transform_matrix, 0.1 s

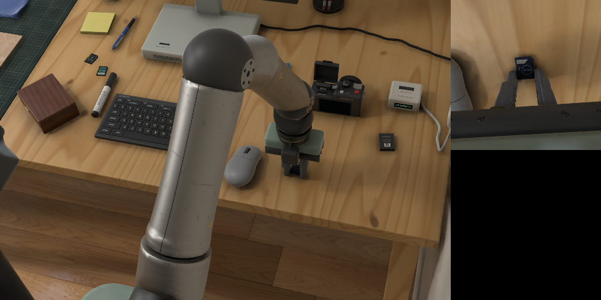R 496 -89 752, 0 0 -100, 0 -100 0, 24. Camera -358 -312 1934, 58 25 -78, 29 -95 -10
matrix: 1.000 -0.002 -0.003 0.496 -0.002 -1.000 0.000 -0.089 -0.003 0.000 -1.000 0.752; gripper: 0.024

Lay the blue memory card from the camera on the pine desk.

matrix: 1.000 -0.002 -0.002 0.496 -0.002 -1.000 0.000 -0.089 -0.002 0.000 -1.000 0.753; gripper: 0.039
